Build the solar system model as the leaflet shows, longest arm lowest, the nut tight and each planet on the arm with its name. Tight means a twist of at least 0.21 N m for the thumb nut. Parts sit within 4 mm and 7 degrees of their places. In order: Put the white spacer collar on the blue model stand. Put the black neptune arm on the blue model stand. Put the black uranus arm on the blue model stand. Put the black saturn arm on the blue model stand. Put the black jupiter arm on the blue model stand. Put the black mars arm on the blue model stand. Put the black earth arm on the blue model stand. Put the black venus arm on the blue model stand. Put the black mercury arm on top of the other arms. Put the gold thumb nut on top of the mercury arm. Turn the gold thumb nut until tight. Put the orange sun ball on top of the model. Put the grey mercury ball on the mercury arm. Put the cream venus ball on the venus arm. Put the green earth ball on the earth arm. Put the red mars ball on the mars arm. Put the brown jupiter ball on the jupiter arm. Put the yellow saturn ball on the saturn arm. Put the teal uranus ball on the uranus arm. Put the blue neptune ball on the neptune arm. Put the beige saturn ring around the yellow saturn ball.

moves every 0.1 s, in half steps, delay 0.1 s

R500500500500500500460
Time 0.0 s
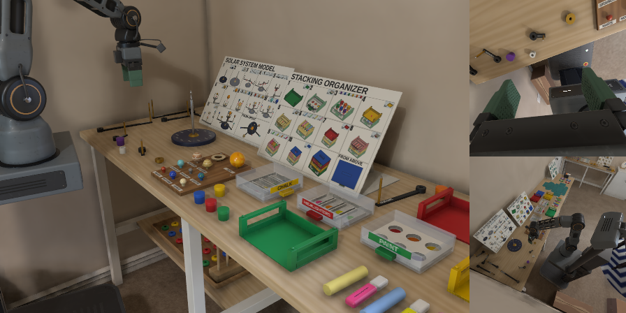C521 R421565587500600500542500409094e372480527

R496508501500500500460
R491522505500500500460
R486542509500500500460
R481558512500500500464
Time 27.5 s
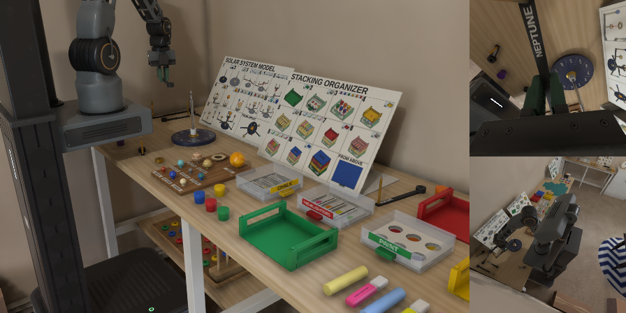C521 R435578654500600500591500542012e410468600

R515500483500464500500
R516502484500466500500
R514502485499468498500
R512502486499472498500
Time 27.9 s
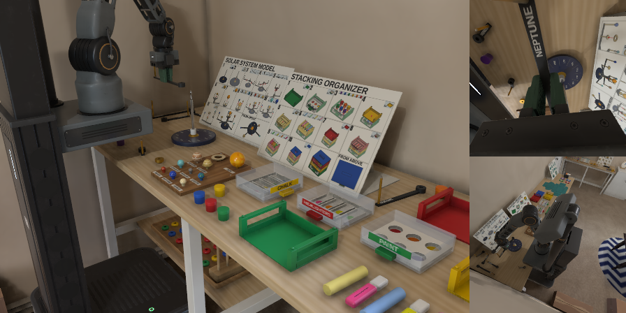C521 R438578651500600500578500563012e410467598

R511500488500476500500
R510502491498480501500
R506506494498488501500
R503510497500494500500
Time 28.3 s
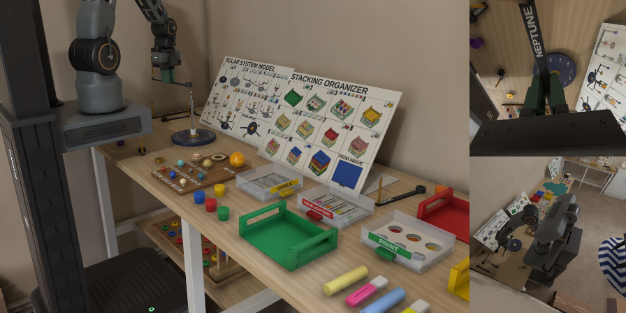C521 R440579649500600500568500574012e411468598

R500508500
R500504500500498500500
hold
hold
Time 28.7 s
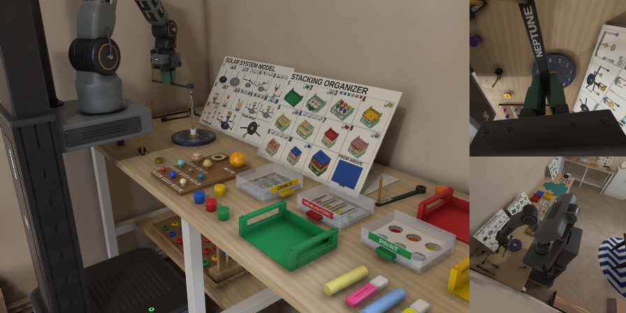C521 R440580649500600500567500575012e411468599

R502504499
R503508501
R503512501
R502514499
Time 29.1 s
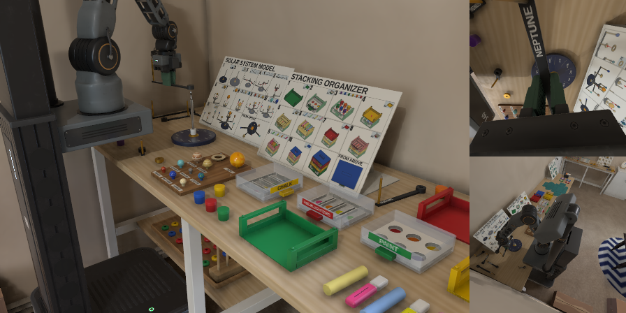C521 R440582649500600500567500574012e412468600

R501518497
R499522498
R500522500
R497522499
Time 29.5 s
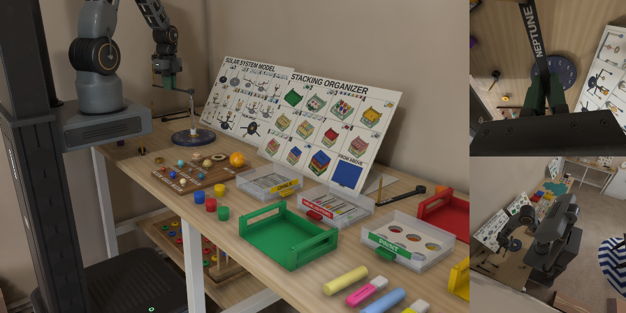C521 R440585649500600500567500574012e414470603

R500518500
R500516500
R500510500
R502506499
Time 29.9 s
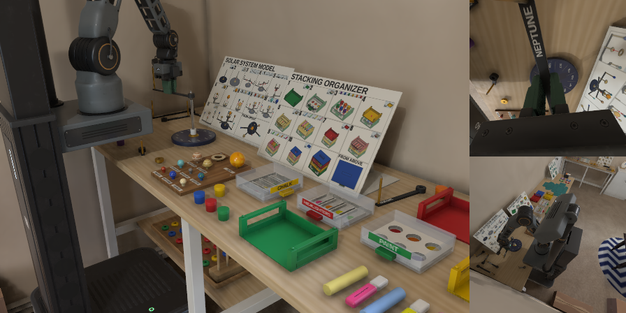C521 R440589649500600500567500574012e415471605

hold
hold
hold
R498500501
hold
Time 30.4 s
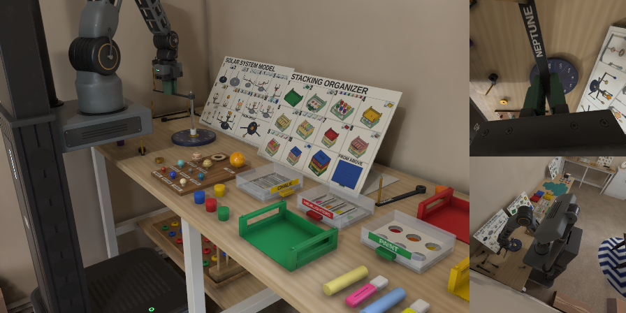C521 R441589649500600500567500574012e415471605

R498502501
R499504498
R499506498
R500506500
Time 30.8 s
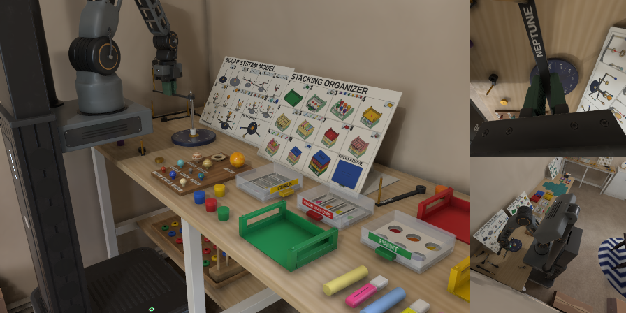C521 R440590649500600500567500574012e416471606

R498506501
R498506501
R500508500
R500512500
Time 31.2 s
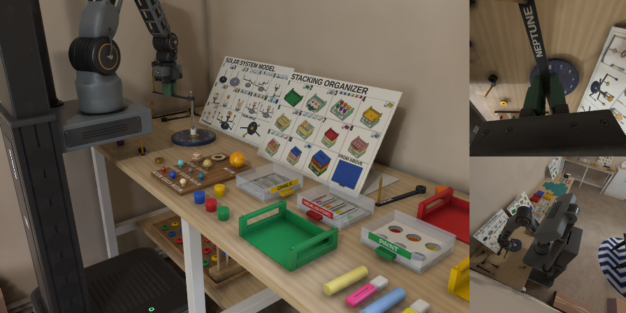C521 R440591649501600499567500575012e416472607

R500514500
R500514500
R500514500
R500512500
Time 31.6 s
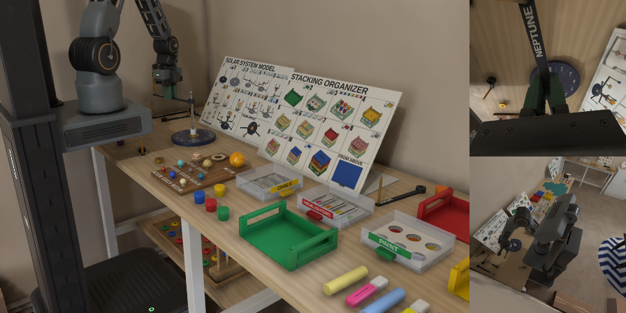C521 R440594649500600500567500575012e417473609

R500508500
hold
hold
hold
R500504500
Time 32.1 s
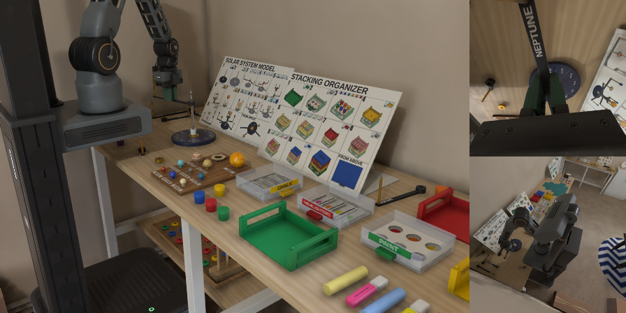C521 R440595649500600500567500575012e418474610

R502508499
R503512501
R503514501
R501518502
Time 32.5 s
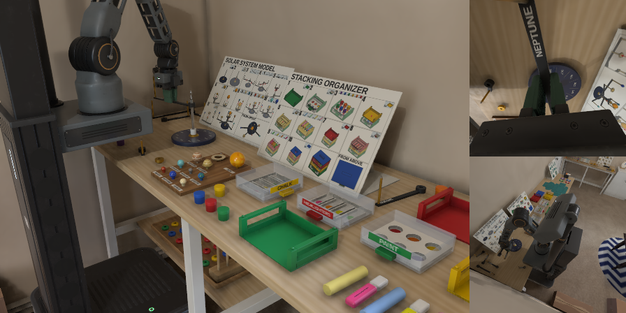C521 R441598649500600500567500574012e419475611

R500520500
R500520500
R502522499
R500524500
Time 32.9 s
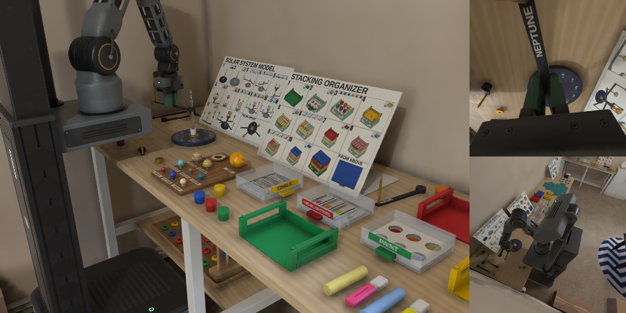C521 R440603649500600500567500574012e421477614

R500524500
R500522500
R500520500
R502518499
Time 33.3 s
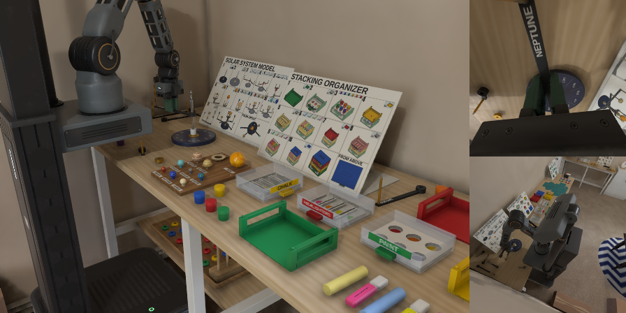C521 R440607649500600500567500574012e423480618

R502512499
R502508499
hold
hold
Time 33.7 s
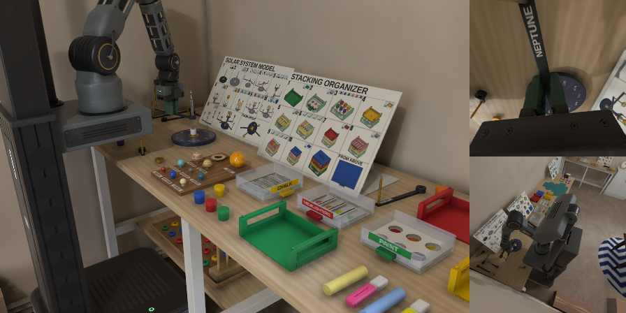C521 R440609649500600500567500574012e423482619

R500500500
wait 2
R500504500
R500506500
R500510500
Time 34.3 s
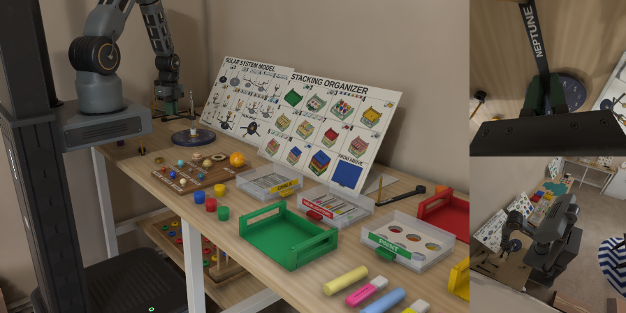C521 R440610649500600500567500574012e424482620

R500512500
R500516500
R500518500
R498518501
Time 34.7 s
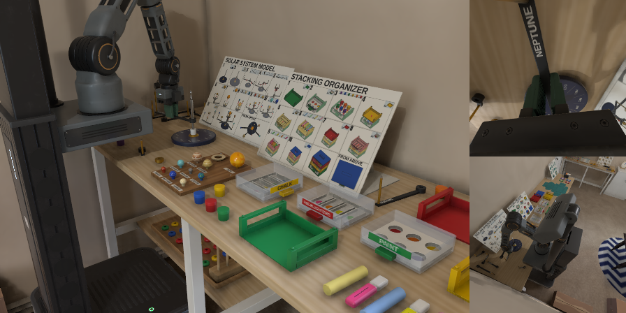C521 R440613649500600500567500574012e425484622

R498518501
R500516500
R501514502
R500512500
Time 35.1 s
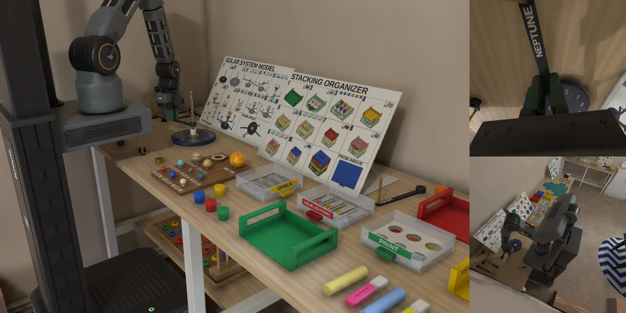C521 R440617649500600500567500574012e426487624

R500510500
R500508500
R500506500
hold
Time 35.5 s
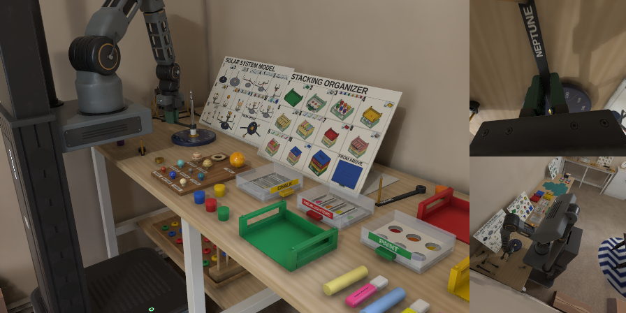C521 R440618649500600500567500574012e427488625

hold
hold
R500500500500500500514
R500502500
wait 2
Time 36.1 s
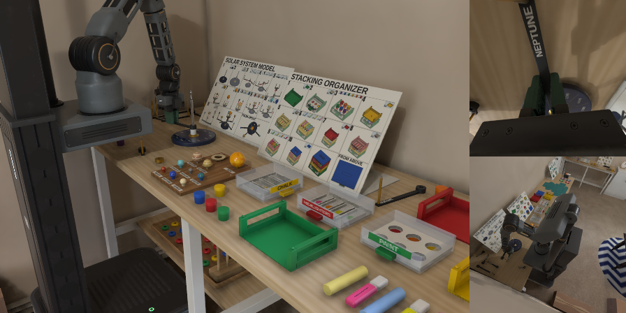C521 R440618649500600500567500574025e427488625

hold
hold
hold
R500488500
R501476502
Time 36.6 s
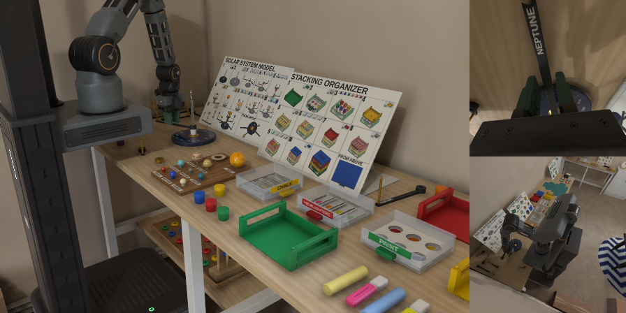C521 R440618649500600500567500574026e426488625

R499462503
R497450503
R495434506
R494422506
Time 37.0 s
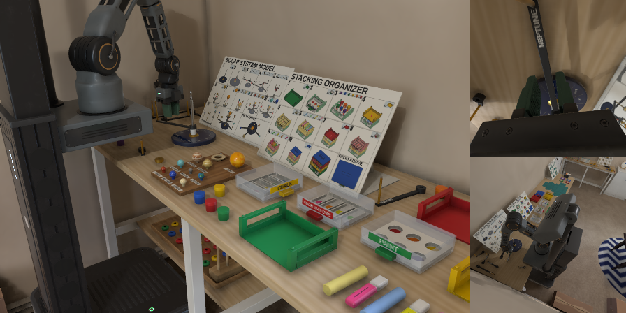C521 R440607650500600500567500574026e422481618

R494416508500502500500
R495418512500506500500
R498440526500516500500
R500466540500524500500
